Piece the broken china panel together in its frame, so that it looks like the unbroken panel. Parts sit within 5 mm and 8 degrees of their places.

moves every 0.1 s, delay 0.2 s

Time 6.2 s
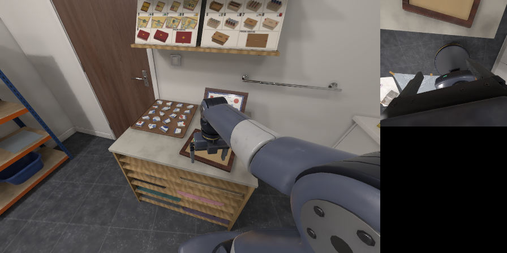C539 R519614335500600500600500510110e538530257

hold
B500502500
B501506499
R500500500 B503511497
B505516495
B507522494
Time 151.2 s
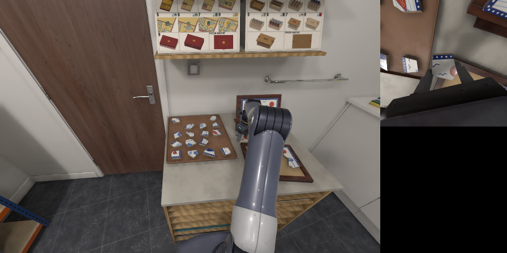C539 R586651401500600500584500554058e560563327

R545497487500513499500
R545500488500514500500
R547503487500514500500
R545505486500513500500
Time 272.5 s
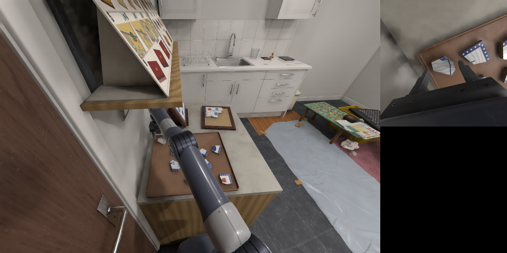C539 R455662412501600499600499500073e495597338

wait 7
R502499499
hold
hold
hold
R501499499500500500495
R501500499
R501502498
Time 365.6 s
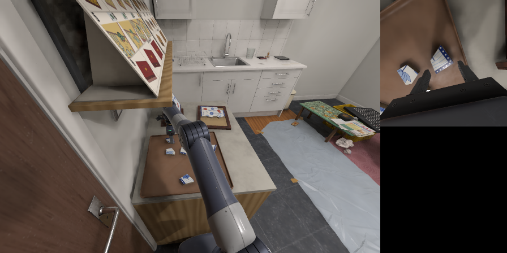C539 R473662414500600500503500600070e505585338

R500504499
R500504499
R500504499
R501503499
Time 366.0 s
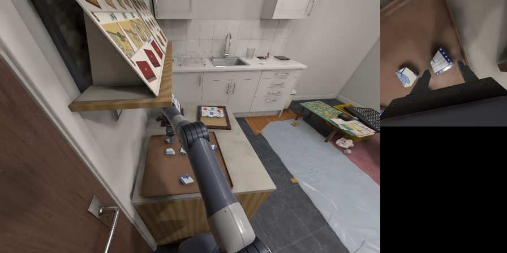C539 R472665414500600500503500600070e504586338

hold
R501499500
R501499500
hold
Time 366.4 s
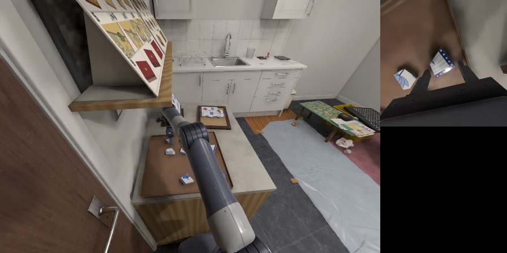C539 R472666414500600500503500600070e504586338

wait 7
R501499499500500500473
hold
hold
hold
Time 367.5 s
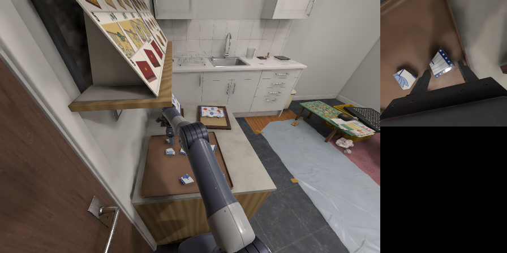C539 R472666414500600500503500600065e504586338

hold
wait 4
R501498499
R501497499
R501495498
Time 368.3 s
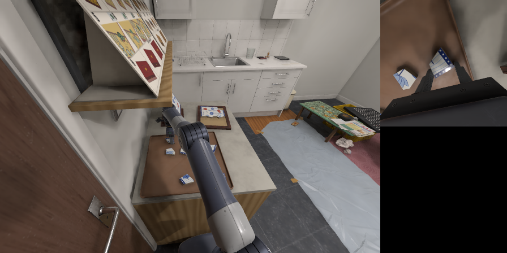C539 R472666414500600500503500600053e504586338

R501493498
R501491499
R502489500
R502486499
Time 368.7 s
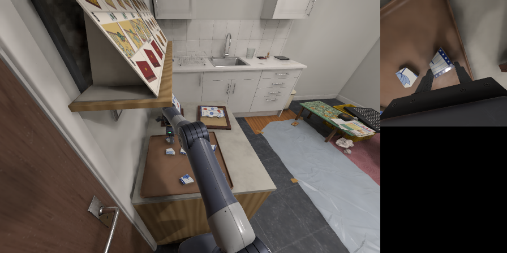C539 R472664414500600500503500600053e504585338

R503483498500502500500
R506480497500506500500
R513480496500510500500
R521485492500514500500
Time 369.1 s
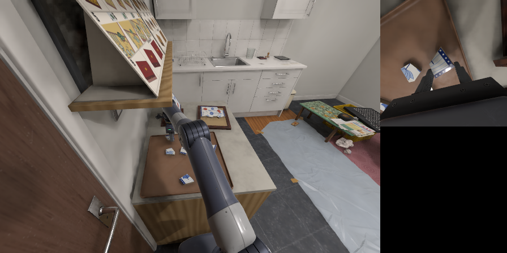C539 R474657413501600500507500600053e506581336

R527488490500517500500
R529491489500518500500
R530494490500518500500
R529497489500518500500
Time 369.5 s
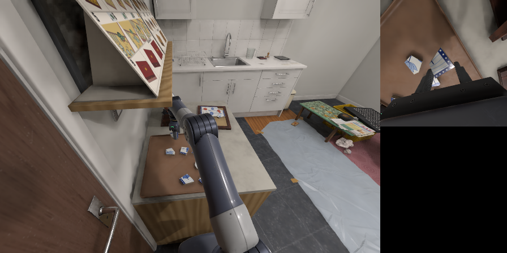C539 R484652410501600500531499595053e511571332

R530498489500519500500
R529498489500518500500
R530498489500518500500
R531499489500518500500
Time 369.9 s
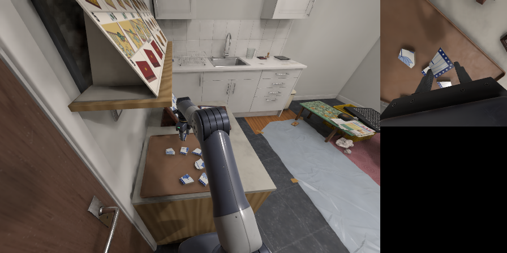C539 R497651405501600500556499583053e518564328

R531500490500518500500
R530500490500518500500
R530499489500518500500
R531498488500518500500
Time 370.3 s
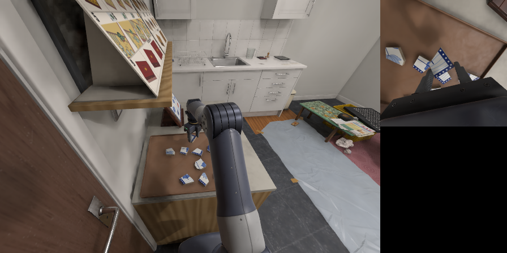C539 R510651401500600500576500564053e524558325

R528498488500516500500
R523499490500514500500
R517499492500510500500
R511499494500506500500
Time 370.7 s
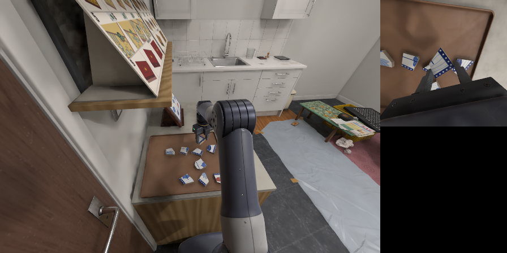C539 R522651397500600500590500543053e530554322

R507498496500504500500
hold
hold
hold
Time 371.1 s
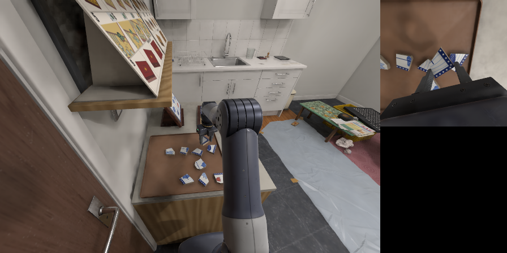C539 R525651395500600500593500537053e532553320

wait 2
B499495500
B498485500
B496473500
B494462501
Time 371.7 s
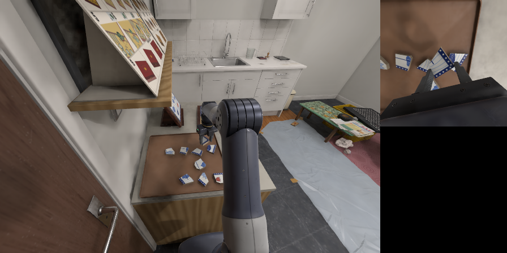C539 R525651395501600500593499537053e532553321

R502499499 B492453501
B492446501
B491440501
B490437501
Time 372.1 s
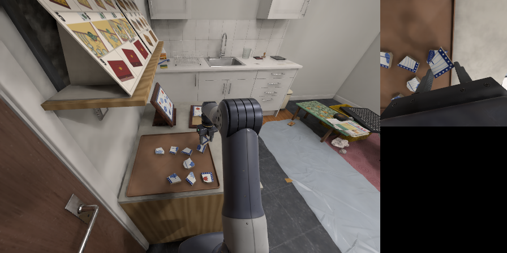C539 R525651395500600500593500537053e532553321

B490437500
B491439500
B491442501
B492448501
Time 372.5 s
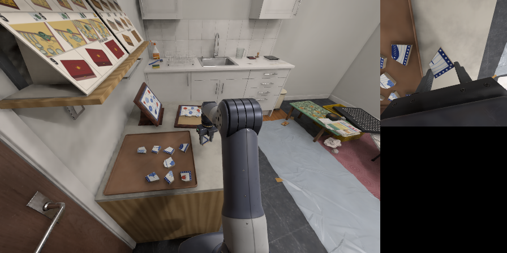C539 R525651395500600500593500537053e531553321

B493456500
B494465500
B496476501
B498488501
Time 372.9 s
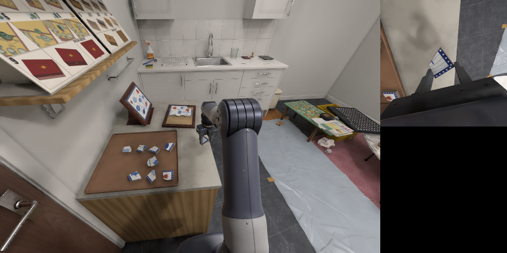C539 R524651395500600500593500538053e531553321

B500495502
B500496506
B500492513
B500487520
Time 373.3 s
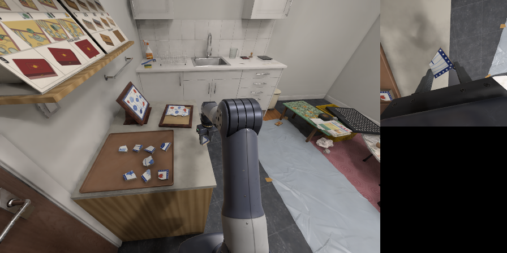C539 R525651395500600500593500537053e532553320

B501483527
B501479533
B501475540
B501472546
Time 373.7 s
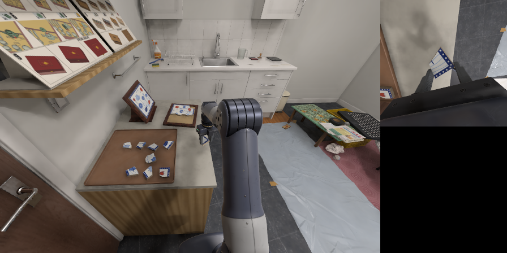C539 R525651395500600500593500537053e532553321

B501469551
B502464557
B502461562
B502459565
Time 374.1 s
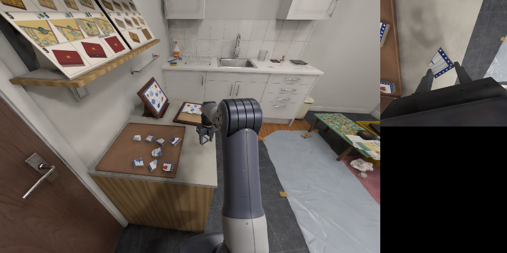C539 R525651395500600500593500537053e532553321

B503456569
B504454574
B503453575
B503450579
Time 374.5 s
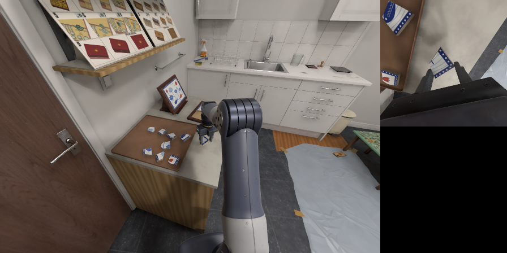C539 R525651395500600500593500537053e531553321

B504449580
B504449582
B504448584
B504447584
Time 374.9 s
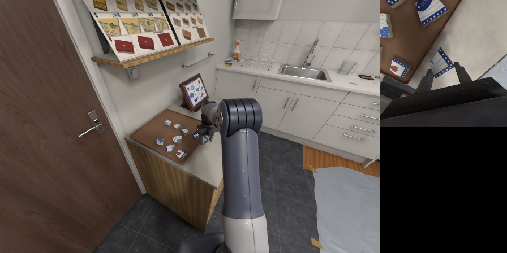C539 R525651395500600500593500537053e531553321

B504447584
B504449582
B504449582
B504450580
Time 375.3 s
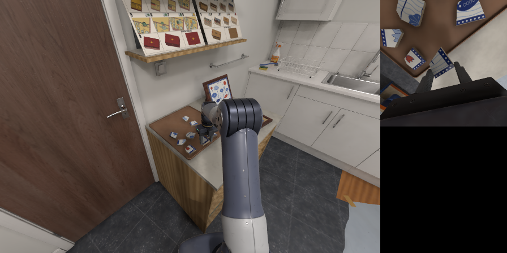C539 R525651395500600500593500537053e531553321

B503452577
B503455573
B503457568
B503458566
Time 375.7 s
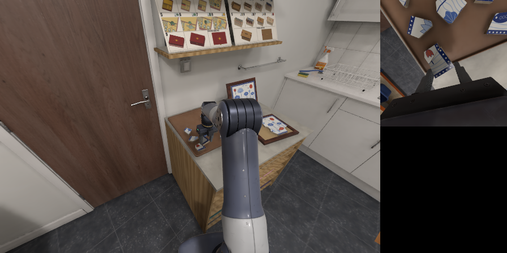C539 R525651395500600500593500537053e531553321

B502461562
B502465556
B501468552
B501471546
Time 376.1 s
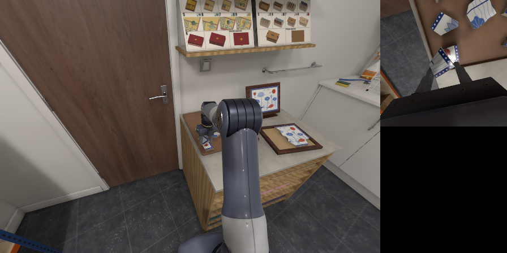C539 R525651395500600500593500537053e531553321

B501475539
B501479534
B500483528
B500487521
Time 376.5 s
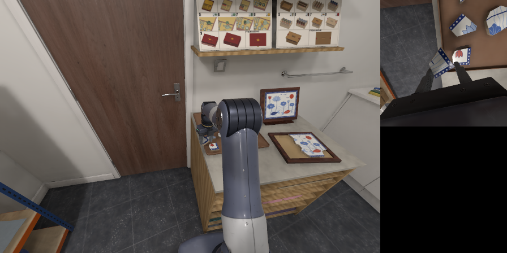C539 R525651395500600500593500538053e531553321

B500491513
B500496507
B500496502
B501487500
